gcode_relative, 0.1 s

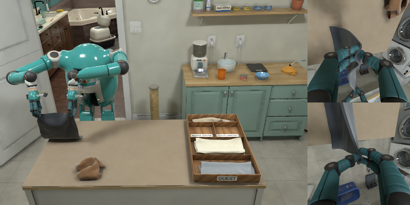R 572 -198 1010, 35 12 -93, 93 -1 36, 0, tips 0 -4 142, 12 7 144, -12 7 144. L 574 5 1010, 35 -12 -93, 94 1 35, 0, tips 0 5 142, 12 -7 144, -12 -8 145. Base. Camera 2010 551 1878, -87 -3 -48, -2 100 -3

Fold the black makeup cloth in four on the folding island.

T1 G91 G1 X5.2 Y0.3 Z-6.1 A-0.4 B-0.6 C0.0 S0.0
T2 G91 G1 X4.5 Y0.0 Z-6.1 A-0.4 B-0.3 C0.1 S0.0
